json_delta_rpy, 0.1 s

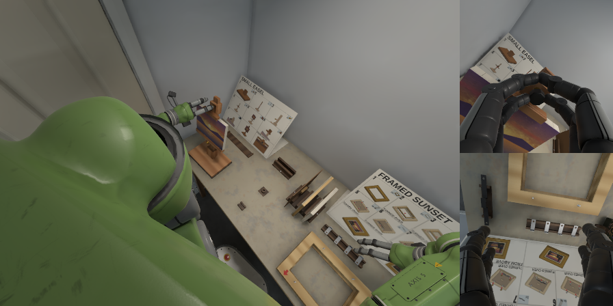R 436 -303 181, 0 0 -100, 0 100 0, 126, tips 18 -74 147, 18 74 147, -18 74 147, -18 -74 147. L 460 511 362, 98 -10 -17, 4 -74 67, 0, tips 19 8 142, 18 -4 141, -18 -16 146, -18 19 145. Base. Head 42 55. Camera 86 48 853, 42 38 -82, 66 -75 0

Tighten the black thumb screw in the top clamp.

{"left": {"position": {"x": -0.4, "y": -3.2, "z": 1.2}, "rotation": {"roll": 11.9, "pitch": -0.8, "yaw": -2.3}, "thumb": {"thumb_x": 0.0, "thumb_y": 1.1, "thumb_z": 0.0}, "index": {"index_x": 0.0, "index_y": -1.1, "index_z": 0.1}, "middle": {"middle_x": 0.0, "middle_y": -1.0, "middle_z": 0.0}, "ring": {"ring_x": 0.0, "ring_y": 1.0, "ring_z": 0.0}}}
